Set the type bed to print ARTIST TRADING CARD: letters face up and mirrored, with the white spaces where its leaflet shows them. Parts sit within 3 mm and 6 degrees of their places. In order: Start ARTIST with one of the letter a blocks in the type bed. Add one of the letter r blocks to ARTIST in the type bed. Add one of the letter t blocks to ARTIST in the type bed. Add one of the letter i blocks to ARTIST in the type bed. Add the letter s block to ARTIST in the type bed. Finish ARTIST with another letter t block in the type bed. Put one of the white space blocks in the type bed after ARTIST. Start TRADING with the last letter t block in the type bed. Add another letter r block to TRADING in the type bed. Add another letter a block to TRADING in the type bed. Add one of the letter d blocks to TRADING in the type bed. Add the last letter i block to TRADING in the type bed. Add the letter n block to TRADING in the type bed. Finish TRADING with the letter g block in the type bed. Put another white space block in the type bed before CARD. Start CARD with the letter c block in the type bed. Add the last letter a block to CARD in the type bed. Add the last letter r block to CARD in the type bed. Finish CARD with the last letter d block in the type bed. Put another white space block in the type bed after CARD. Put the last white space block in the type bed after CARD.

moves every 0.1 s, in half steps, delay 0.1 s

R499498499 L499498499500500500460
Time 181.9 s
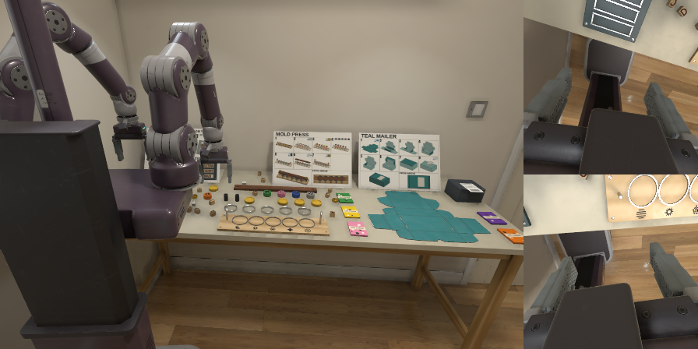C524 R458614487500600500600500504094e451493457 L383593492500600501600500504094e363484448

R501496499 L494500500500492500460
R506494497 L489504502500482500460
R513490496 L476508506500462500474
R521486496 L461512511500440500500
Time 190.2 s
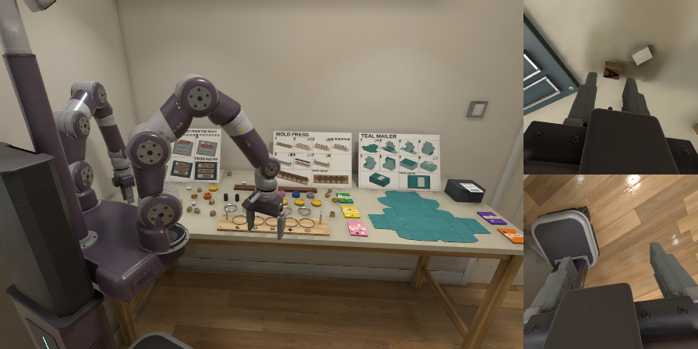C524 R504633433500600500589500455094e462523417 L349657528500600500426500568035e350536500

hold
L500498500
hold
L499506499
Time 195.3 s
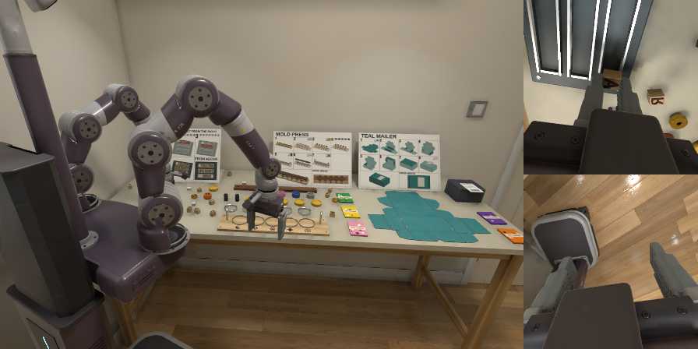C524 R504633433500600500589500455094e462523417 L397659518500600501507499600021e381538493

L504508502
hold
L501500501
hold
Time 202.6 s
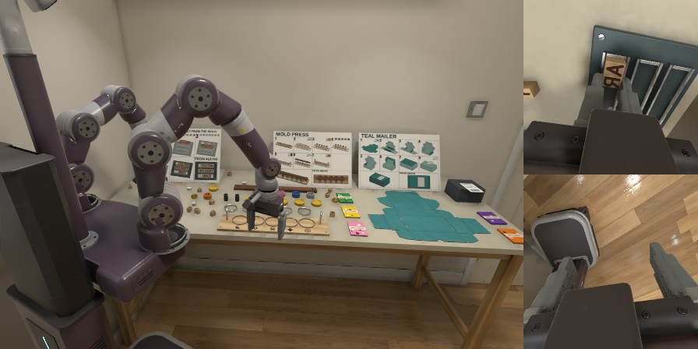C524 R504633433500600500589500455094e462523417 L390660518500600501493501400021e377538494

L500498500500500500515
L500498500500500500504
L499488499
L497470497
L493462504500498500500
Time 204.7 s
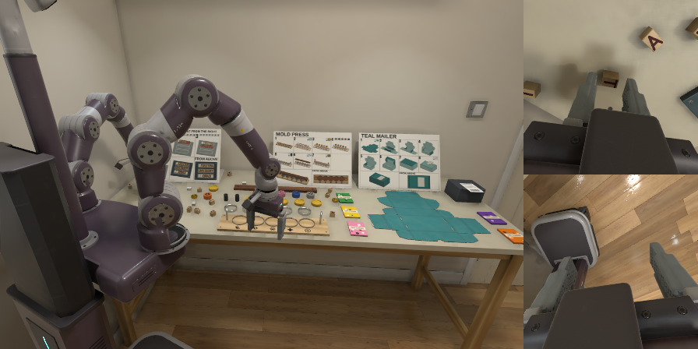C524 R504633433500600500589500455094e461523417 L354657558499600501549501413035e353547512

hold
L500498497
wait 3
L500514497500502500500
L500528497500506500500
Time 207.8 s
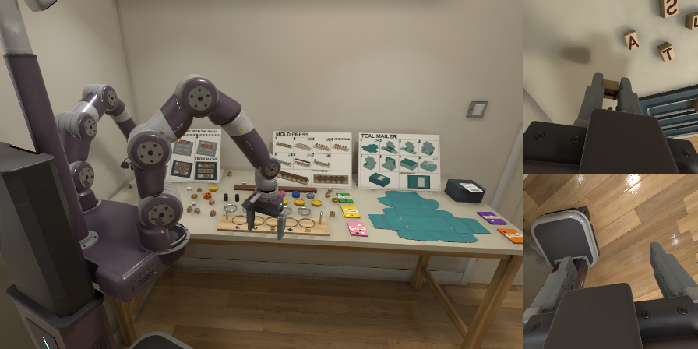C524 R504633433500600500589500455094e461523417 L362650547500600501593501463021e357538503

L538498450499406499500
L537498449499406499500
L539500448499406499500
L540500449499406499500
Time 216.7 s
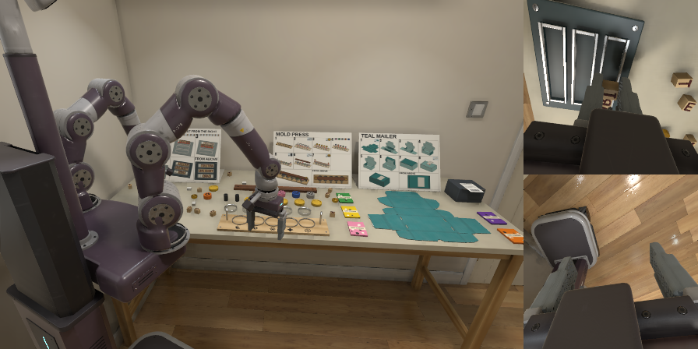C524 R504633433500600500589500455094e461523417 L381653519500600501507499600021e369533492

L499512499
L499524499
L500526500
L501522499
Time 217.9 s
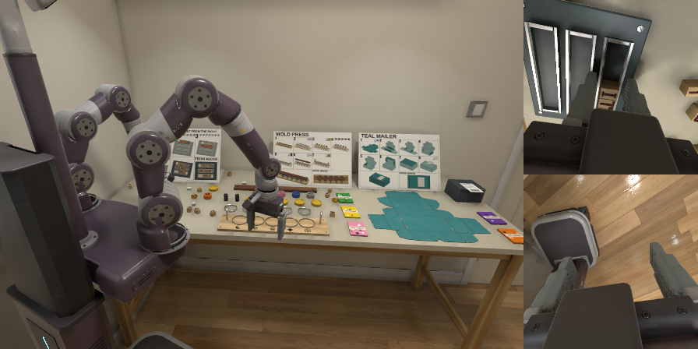C524 R504633433500600500589500455094e461523417 L382660519500600500507500600036e372538496

L499468499
L498460507
L498468521
L498482548
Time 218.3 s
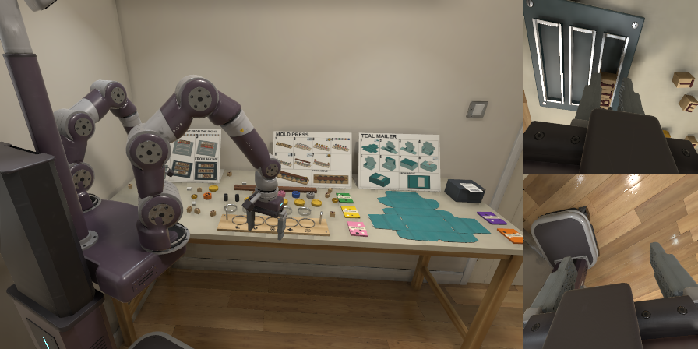C524 R504633433500600500589500455094e461523417 L382654521500600500507500600025e370533493

L500492579500498500500
L501498603501498501510
L499500616501498501500
L499504616
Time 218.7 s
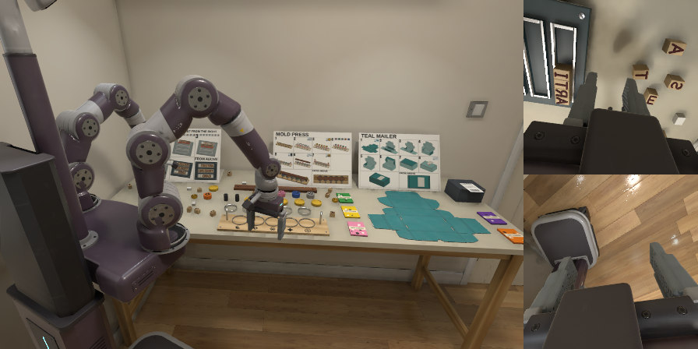C524 R504633433500600500589500455094e461523417 L382653542500600500506500600035e369540502

L499514605501496499500
L500518582
L500516552
L499510528
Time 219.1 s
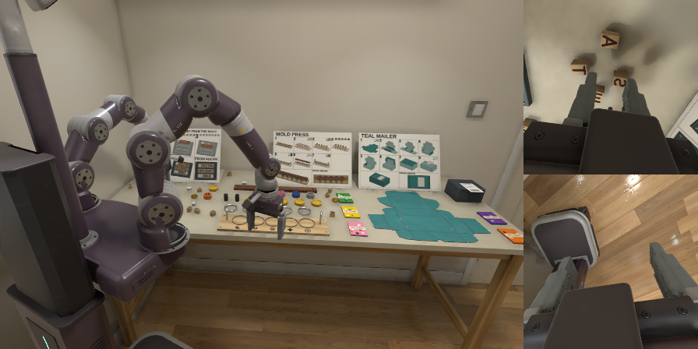C524 R504633433500600500589500455094e461523417 L382656561500600500504500600035e369550512

hold
hold
hold
hold
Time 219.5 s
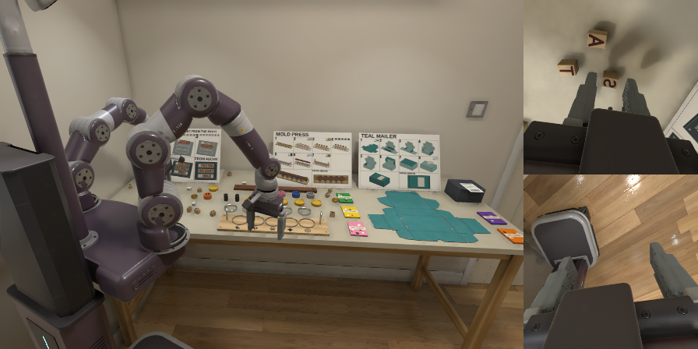C524 R504633433500600500589500455094e461523417 L382657562500600501504499600035e369551513

hold
L501498499
hold
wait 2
L499514499500502500500
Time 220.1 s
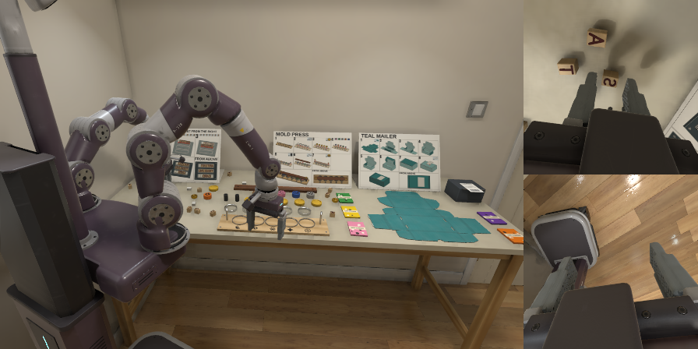C524 R504633433500600500589500455094e461523417 L382657562500600501504499600035e369551513

L499528499500504500500
L500526500
L500520500
L499512499
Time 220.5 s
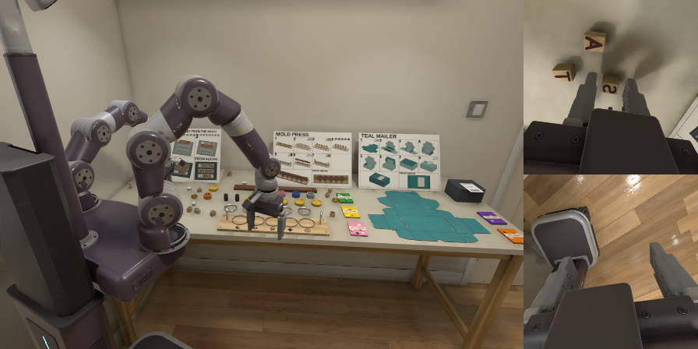C524 R504633433500600500589500455094e461523417 L383662562500600500506500600035e370555515

L499504499
hold
hold
L499498499500500500483
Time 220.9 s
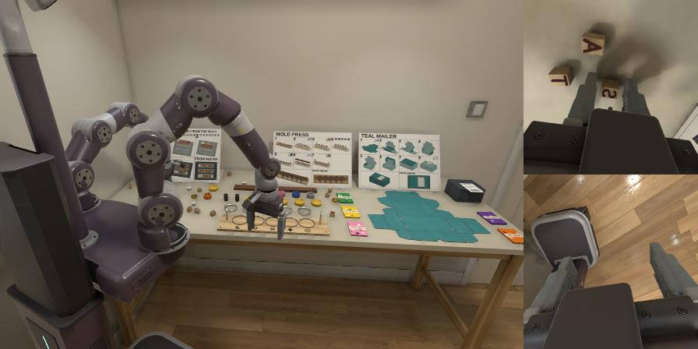C524 R504633433500600500589500455094e461523417 L383663562500600501506499600035e370556515

hold
hold
L499498499500500500495
L499474499
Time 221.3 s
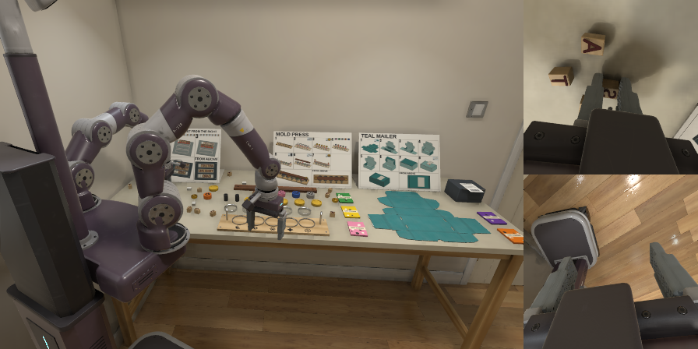C524 R504633433500600500589500455094e461523417 L382663562500600500506500600021e370556515

L499434499
L499428499
L499460499500500500500
hold
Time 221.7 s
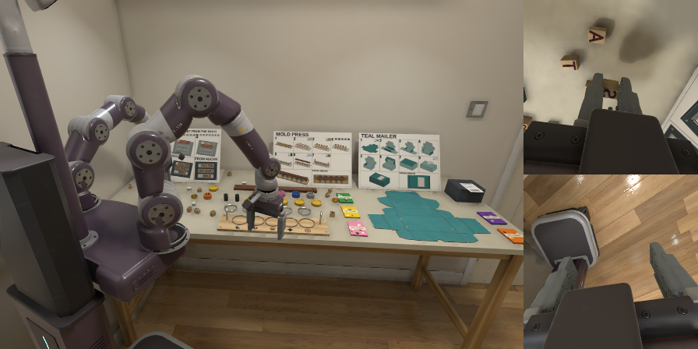C524 R504633433500600500589500455094e461523417 L382652562500600501506499600021e368548511

hold
hold
L496488481
L494480462
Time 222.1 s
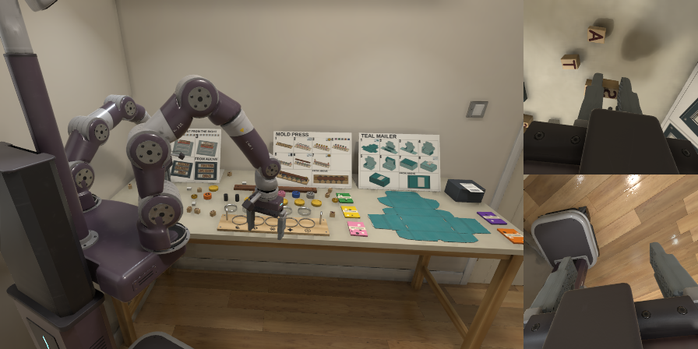C524 R504633433500600500589500455094e461523417 L382651561500600501506499600021e368547510

L491486432
L489494406
L487498386
L486500379497502500500
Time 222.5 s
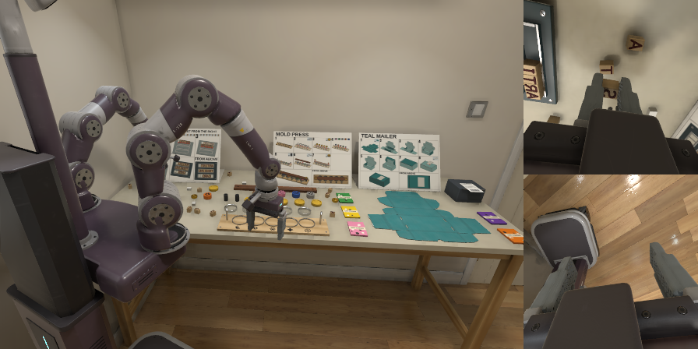C524 R504633433500600500589500455094e461523417 L380650542500600502506498600021e367537500

L485508385
L488516399
L491516429
L493512457
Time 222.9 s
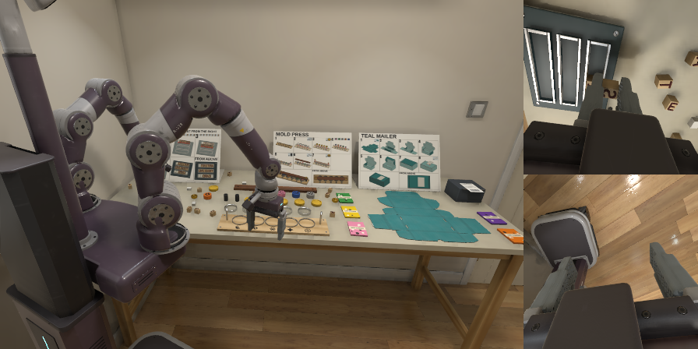C524 R504633433500600500589500455094e461523417 L378652521500600501507499600021e367532492

L496506481
L497502494
hold
hold
L499512499
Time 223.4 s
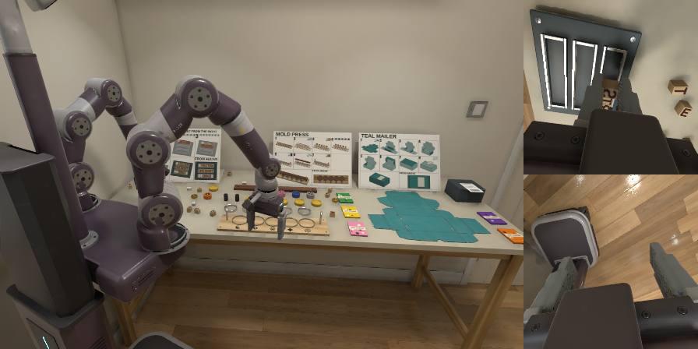C524 R504633433500600500589500455094e461523417 L377653519500600500507500600021e367532492

Re500502500 L499526499e511516523
L500526500
L500522500
L501514499
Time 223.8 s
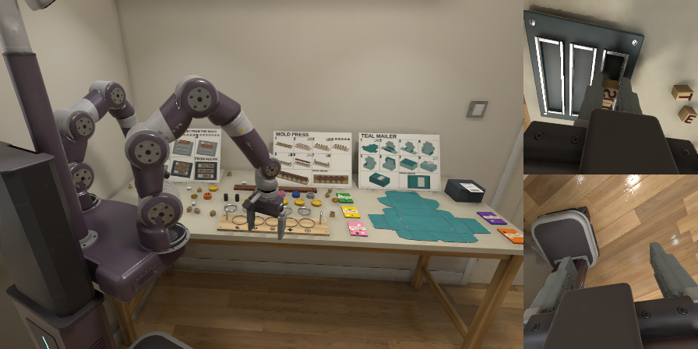C524 R504633433500600500589500455094e461523417 L378658519500600500507500600021e369536496

L504506499
L503502497
hold
L499500499
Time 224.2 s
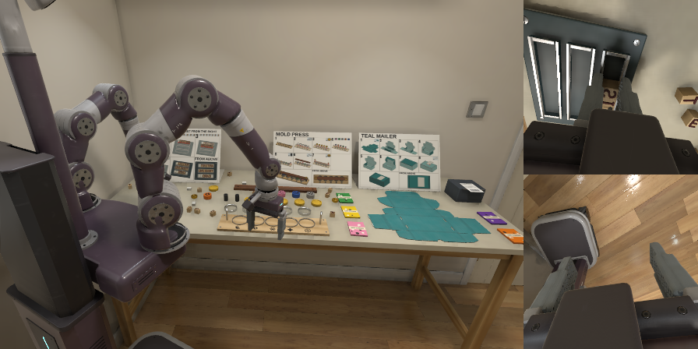C524 R504633433500600500589500455094e461523417 L378660519500600500507500600021e370537496

hold
L499498499501500501515
L499498499501500501504
L499496499
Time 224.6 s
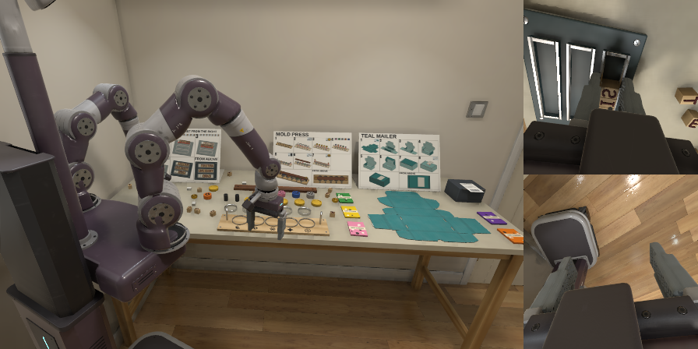C524 R504633433500600500589500455094e461523417 L378660519500600501507499600025e370537496

L499480499
L499462501
L500466514500498500500
L500480530499492499500
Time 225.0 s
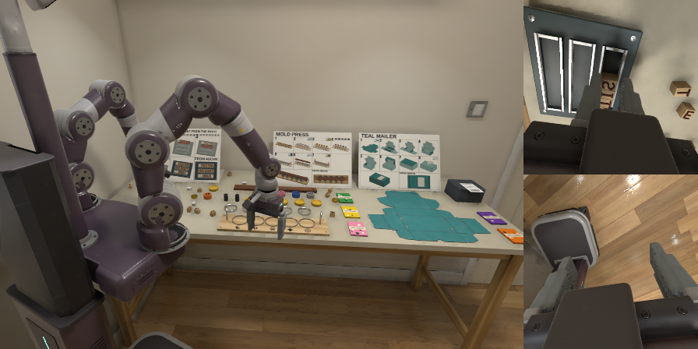C524 R504633433500600500589500455094e461523417 L378655520500600501506499600025e368533493

L502490561499486499500
L503498585500480500510
L504506595501478501500
L504514589501478501500
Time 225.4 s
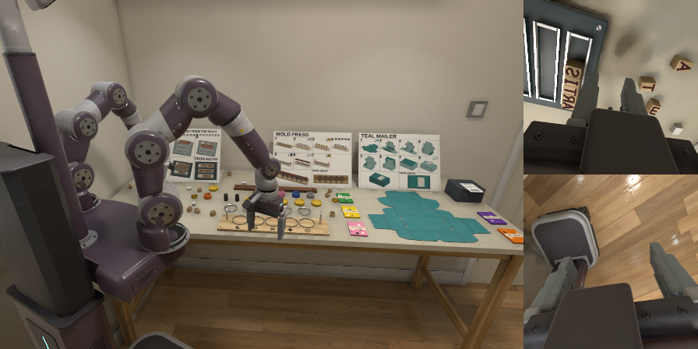C524 R504633433500600500589500455094e461523417 L379654537500600500492500600035e368538501

L504514562501484499500
L500512535501492499500
L498506516503496500500
hold
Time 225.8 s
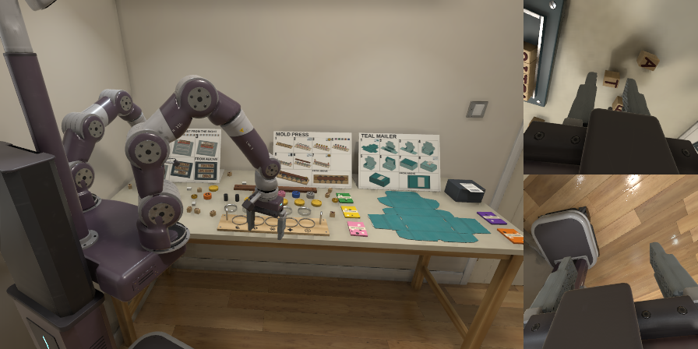C524 R504633433500600500589500455094e461523417 L380657547500600500484500599035e368543507

hold
L500514500500502500500
L499528501500504500500
L499526501
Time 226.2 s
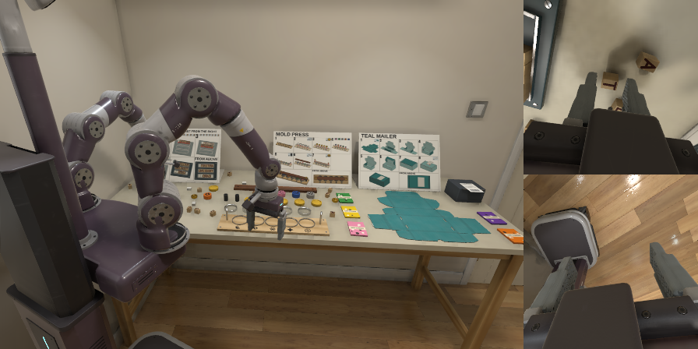C524 R504633433500600500589500455094e461523417 L380660547500600501485499599035e369546508

L499518499
L499510499
L499506499
hold
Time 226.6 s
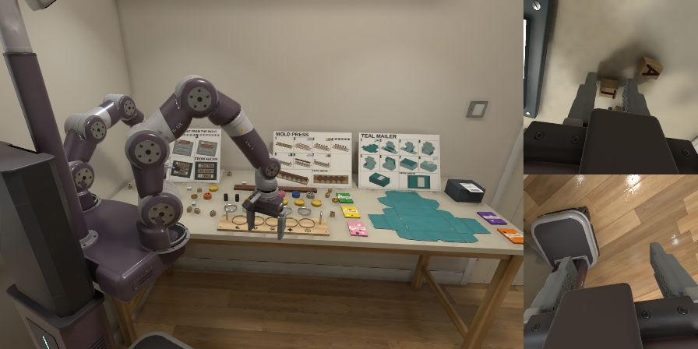C524 R504633433500600500589500455094e461523417 L380663547500600501486499599035e369548509

hold
L499498499500500500483
hold
hold
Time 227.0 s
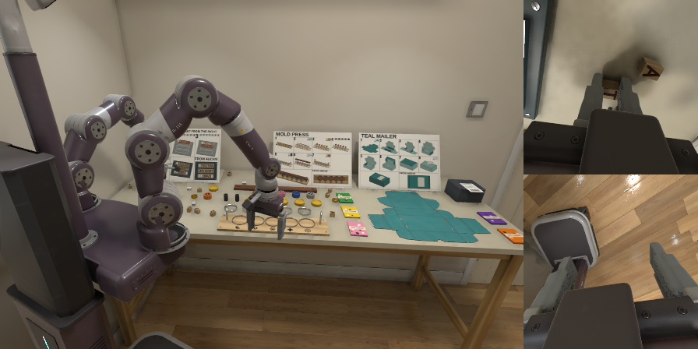C524 R504633433500600500589500455094e461523417 L380663547500600501486499599021e369548509

L500498500501500499495
L500490500
L499454499500500500500
L499424496
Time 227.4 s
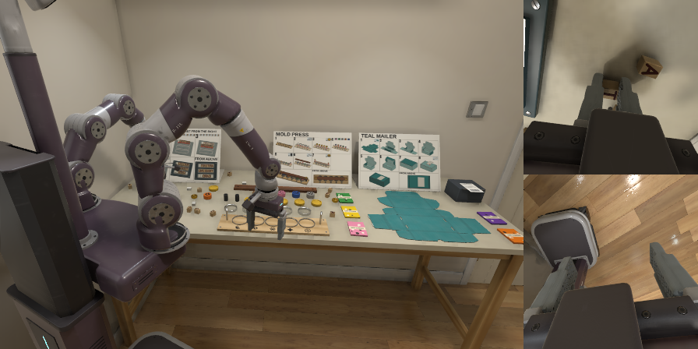C524 R504633433500600500589500455094e461523417 L380659547500600501486499599021e368545507

L500442497
L499480499
L499496501
hold
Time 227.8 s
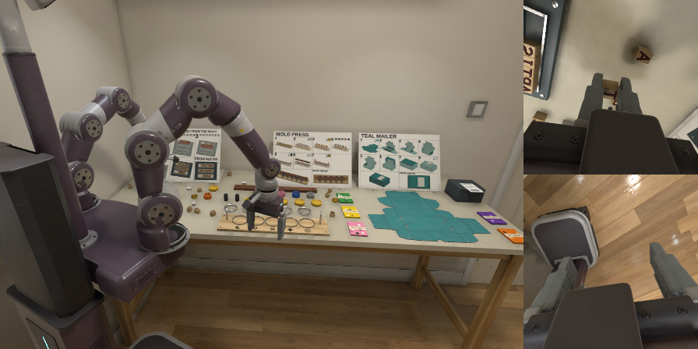C524 R504633433500600500589500455094e461523417 L380652547500600501486499599021e367540505

L499498496
L495490483500504500500
L491484464500508500500
L485488437500514500500
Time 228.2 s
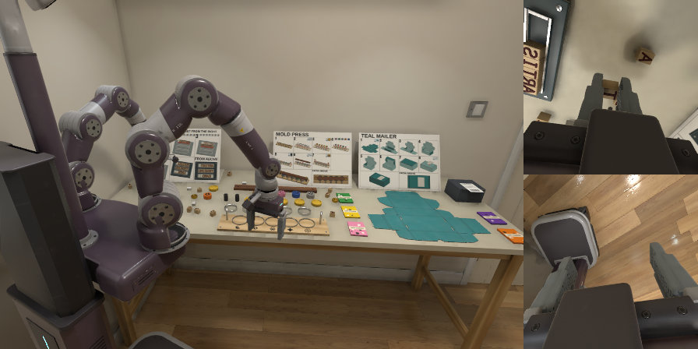C524 R504633433500600500589500455094e461523417 L379650544500600501489499599021e367538502

L479498413500518500500
L476506404500520500500
L477512412497520500500
L484514436497514500500
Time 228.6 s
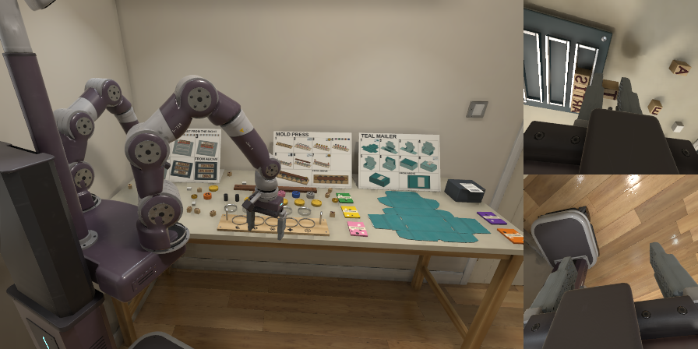C524 R504633433500600500589500455094e461523417 L375652524500600502504498600021e365532493

L490512460499508501500
L495506483
hold
hold
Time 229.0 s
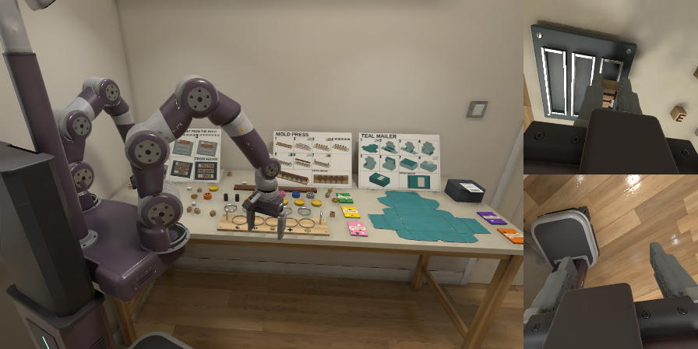C524 R504633433500600500589500455094e461523417 L373653519500600501507499600021e365532492

L499498499
L499500499
L499512499
L499524499
L500526500
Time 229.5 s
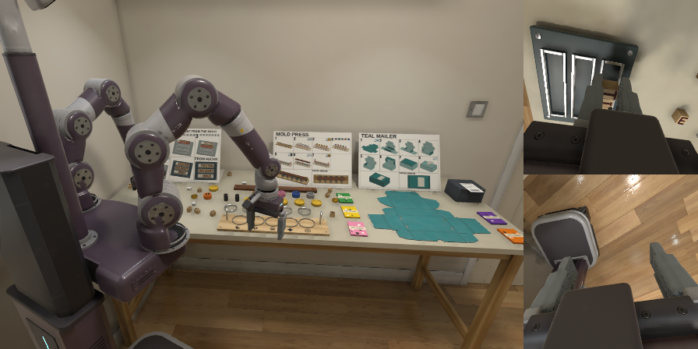C524 R504633433500600500589500455094e461523417 L373656519500600501507499600021e366534494

L500522500
L501514499
L506508497
hold
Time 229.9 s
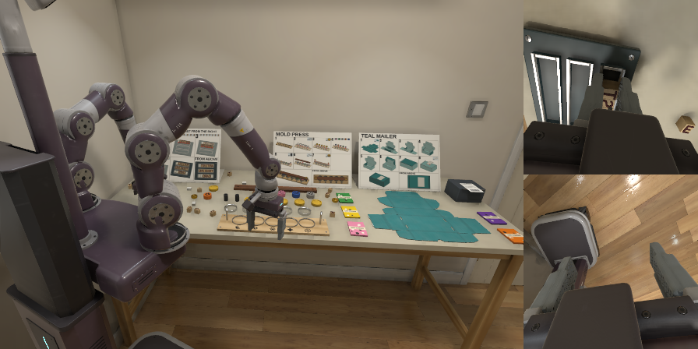C524 R504633433500600500589500455094e461523417 L374660519500600501507499600021e367537497

hold
hold
L499498499499500499514
L499498499500500500504
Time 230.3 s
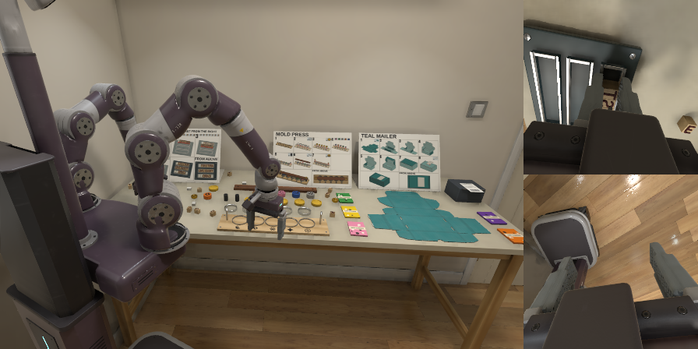C524 R504633433500600500589500455094e461523417 L374660519500600500507500600030e367537497

L499488499
L499470499
L494462500500506497500
L487470501499516499500
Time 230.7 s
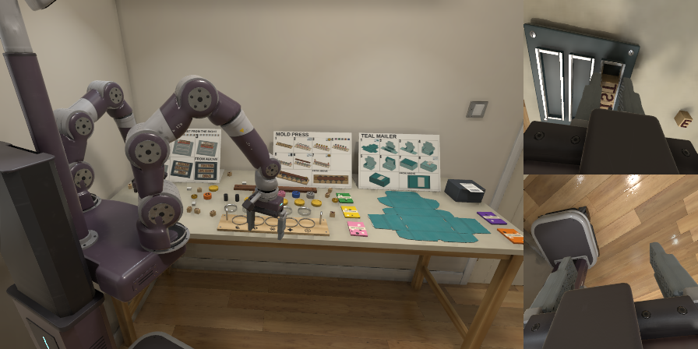C524 R504633433500600500589500455094e461523417 L374655519500600501509499600025e366533493

L474482505500532500500
L459492511500552500500
L446498515500566500510
L439500516501576501500
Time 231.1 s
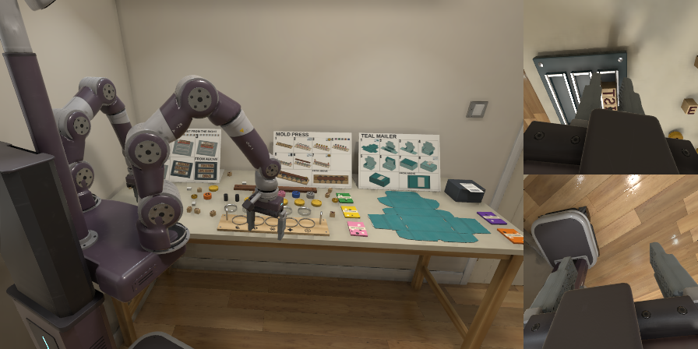C524 R504633433500600500589500455094e461523417 L366653522501600501544499590031e360531493

L434500515500582503500
L433500516500584503500
L434500518501584501500
L434502518501584501500
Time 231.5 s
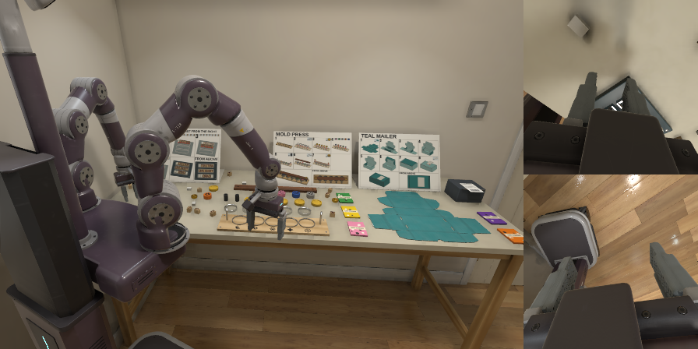C524 R504633433500600500589500455094e461523417 L351653525501600501589499546035e351532496

L436508516500578503500
L444516514500570503500
L456518511501556501500
L470512506501536501500
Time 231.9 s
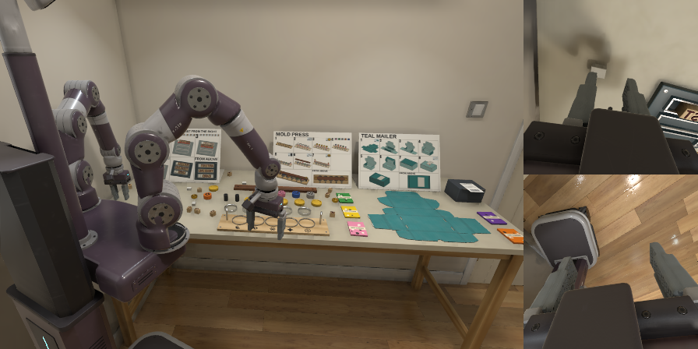C524 R504633433500600500589500455094e461523417 L339656529500600501600500494035e343535499

L484504504501518501500
L494500500499506501500
L499500499
L501500499501500501500
